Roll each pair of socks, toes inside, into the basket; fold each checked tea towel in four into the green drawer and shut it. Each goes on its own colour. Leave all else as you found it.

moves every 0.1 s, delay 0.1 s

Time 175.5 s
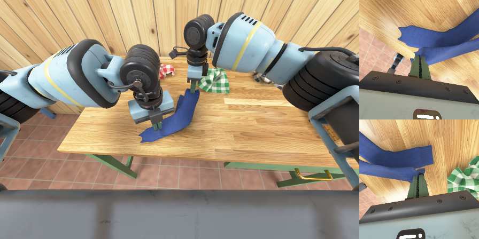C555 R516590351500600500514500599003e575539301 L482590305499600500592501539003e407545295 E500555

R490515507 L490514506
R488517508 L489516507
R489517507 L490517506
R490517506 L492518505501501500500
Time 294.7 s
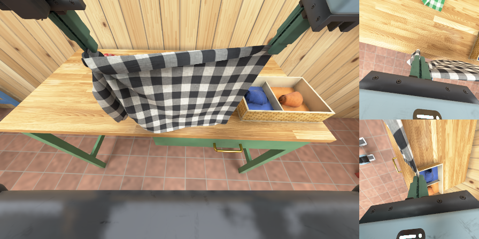C555 R550531315500594535500465594003e617510276 L457530314500594534600500500002e388508276 E500555

R500507477493500500490 L500507475494500500500e496498495
R500512481495500500500e506501495 L500511481495500500500
R501517486497500500500 L501516487
R501522492498500500500 L501523492498500501500
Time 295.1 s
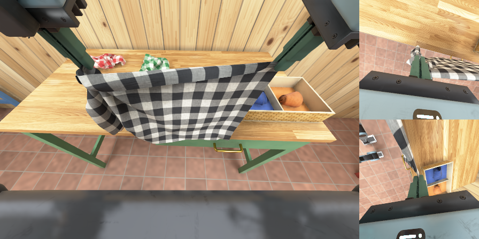C555 R551535305500596527500473596002e620511274 L457534305500596526600500500002e387507275 E500555

R501526496498500500500 L500527497498500500500
R501528498 L500529499
R501526499499500500500 L499526499499501500500
R501515500 L500515499
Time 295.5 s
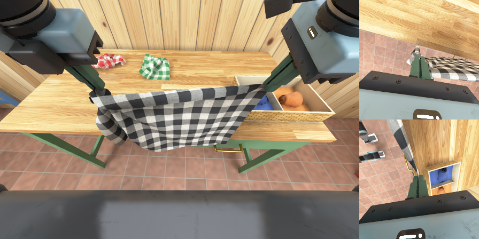C555 R551546303500597525500475597002e622515274 L457546303500597524600500500002e385512275 E500555

R501505500
hold
hold
hold
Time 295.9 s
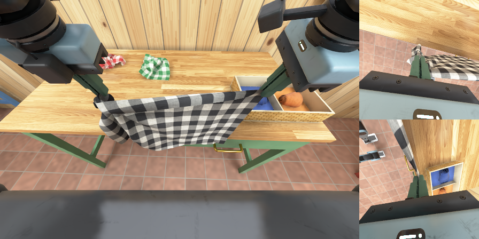C555 R551548303500597525500475597002e623518274 L457548303500597524600500500002e384514276 E500555

hold
hold
hold
hold
